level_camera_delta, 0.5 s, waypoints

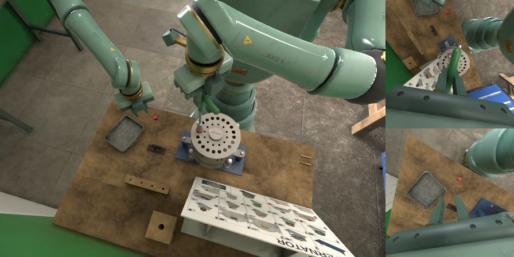R -182 683 374, 0 100 0, 91 0 42, 26. L 22 444 278, 0 100 0, 81 0 58, 14. Base. Camera 1574, 0 91 41, 100 0 0

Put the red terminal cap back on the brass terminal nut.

R524568530500469500500 L529469496500474500486 B500500500
